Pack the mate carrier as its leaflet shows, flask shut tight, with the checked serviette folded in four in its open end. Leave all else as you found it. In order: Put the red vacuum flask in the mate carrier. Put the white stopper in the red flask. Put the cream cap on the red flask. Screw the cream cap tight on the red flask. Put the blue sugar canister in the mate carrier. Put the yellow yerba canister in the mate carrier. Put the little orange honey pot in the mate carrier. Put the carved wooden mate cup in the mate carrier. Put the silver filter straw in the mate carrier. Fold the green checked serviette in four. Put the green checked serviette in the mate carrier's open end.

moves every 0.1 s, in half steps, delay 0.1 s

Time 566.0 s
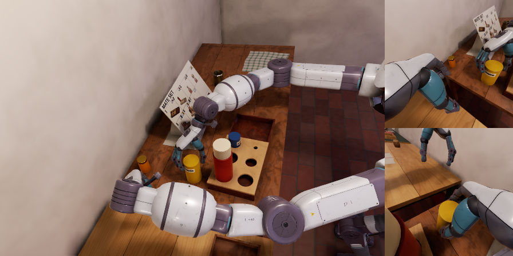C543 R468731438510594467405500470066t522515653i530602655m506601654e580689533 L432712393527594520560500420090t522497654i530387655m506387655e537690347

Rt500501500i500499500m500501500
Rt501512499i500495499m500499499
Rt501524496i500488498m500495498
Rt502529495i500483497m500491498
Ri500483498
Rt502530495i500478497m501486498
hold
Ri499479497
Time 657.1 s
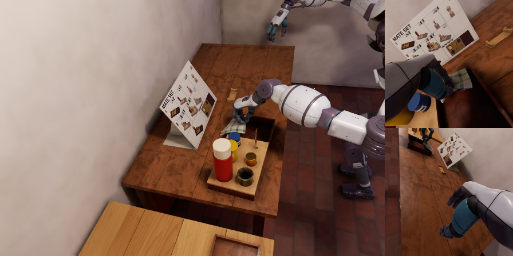C543 R611714675500600500415500448070t521513653i530603654m506603654e739680722 L535734503500600500593500463000t519451653i530437655m504440654e634678405

L552528480
L548528480
L542528483
L538528483e530498482
L532524484
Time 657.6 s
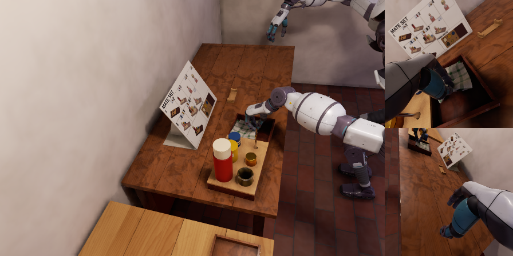C543 R611714675500600500415500448070t521513653i530603654m506603654e738680722 L549742498500600500593500463000t519451653i530437655m504440654e645681398

L527518487
L517514492
Li499521491m503509495
Lt504481492i499512494m502502497
Lt503499498i500495499m501490499
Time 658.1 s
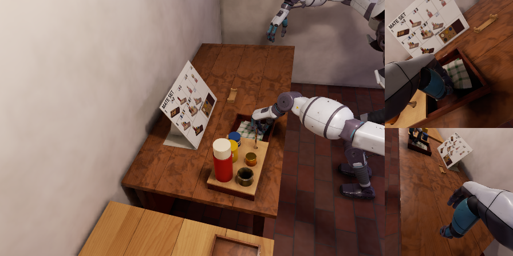C543 R611714675500600500415500448070t521513653i530603654m506603654e739679721 L554746495500600500593500463000t519451653i529437655m505440654e650681395

Lt502512500i501487500m500487500
Lt502515502i501485500m501485501
Lt501514502i500486500m500487501
Lt500505501i500494500m500493501
hold
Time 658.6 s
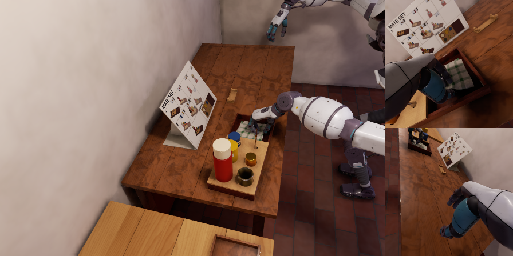C543 R611714675500600500415500448070t521513653i530603654m506603654e739679721 L554746495500600500593500463022t522464653i530421655m506422654e650681395

Li500501500
hold
hold
L500484500
L500464500
L500440498
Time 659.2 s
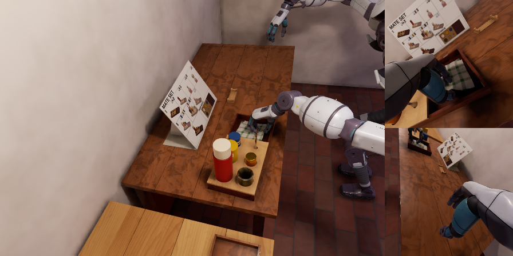C543 R611714675500600500415500448070t521513653i530603654m506603654e739679721 L554742495500600500593500463025t522465653i530420655m506419655e650680395

L501424492t500501500i500499500m500499500
L498412484t500505500i500495500m500495500
L493410475t500508500i500492500m500492500
L490412467t500510500i500490500m500490500
L485416461t500511500i500489500m500489500
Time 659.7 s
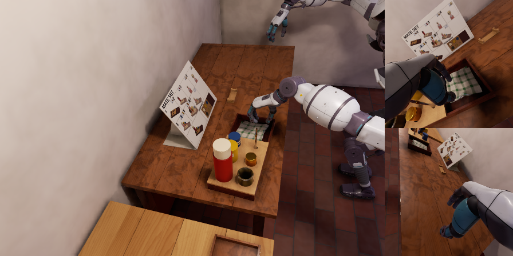C543 R611714675500600500415500448070t521513653i530603654m506603654e739679721 L553722491500600500593500463037t522471653i530413654m506413655e652679394

L483422460t500511500i500489500m500489500
L486432463t500512500i500489500m500489500
L489448471i500492500
L492464481
L495484491
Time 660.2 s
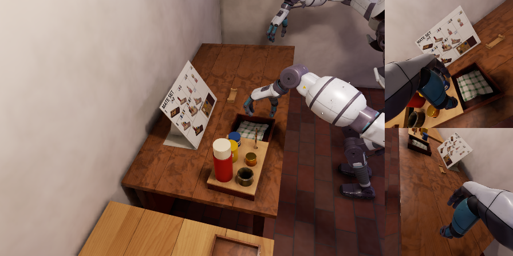C543 R611714675500600500415500448070t521513653i530603654m506603654e739679721 L550705482500600500593500463068t521486654i530398655m506397655e653677393

L498494496
hold
hold
L519500506
L538498514t500504500i500496500m500496500
L561496525t500508500i500493500m500492500
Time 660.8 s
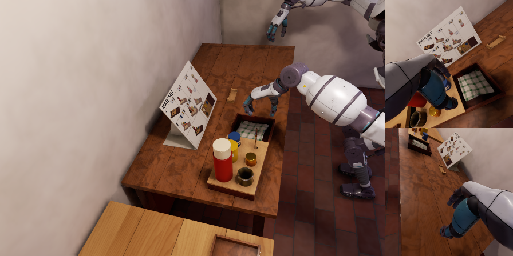C543 R611714675500600500415500448070t521513653i530603654m506603654e739679721 L551703482500600500593500463070t521487654i530397655m506397655e654677393

L580494533t500509500i500491500m500491500
L595492537
L601490536
L597492535
L588492532
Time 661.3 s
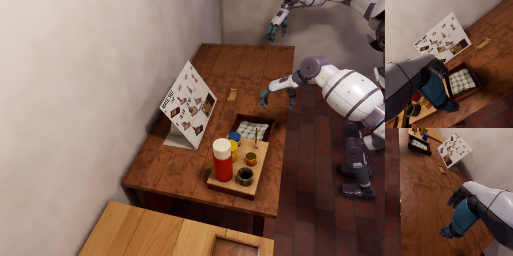C543 R611714675500600500415500448070t521513653i530603654m506603654e739679721 L572702490499600500593501463089t521497654i530387655m506387655e662678390

L569496524
L546498515
L523500507
hold
hold
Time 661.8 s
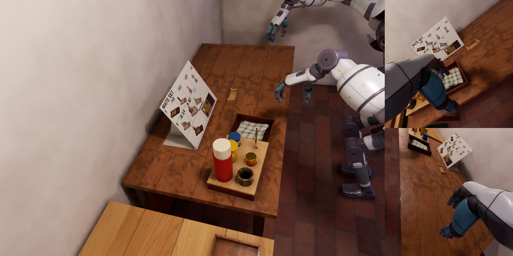C543 R611714675500600500415500448070t521513653i530603654m506603654e739679721 L588700495500600500593500463089t521497654i530387655m506387655e666678388

hold
hold
hold
hold
hold
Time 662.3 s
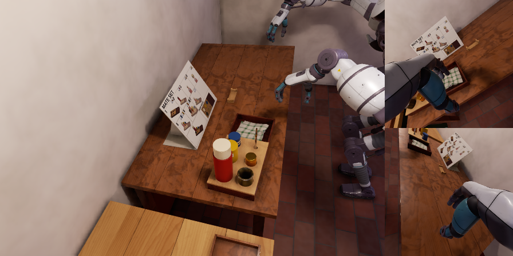C543 R611714675500600500415500448070t521513653i530603654m506603654e739679721 L588700495500600500593500463089t521497654i530387655m506387655e666678388

hold
hold
hold
hold
hold
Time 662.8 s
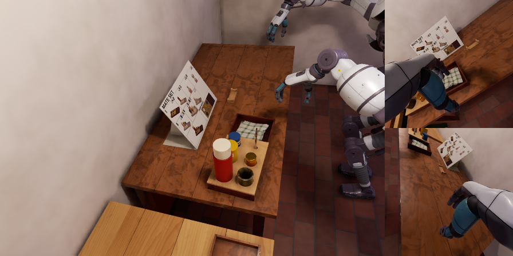C543 R611714675500600500415500448070t521513653i530603654m506603654e739679721 L588700495500600500593500463089t521497654i530387655m506387655e666678388

done
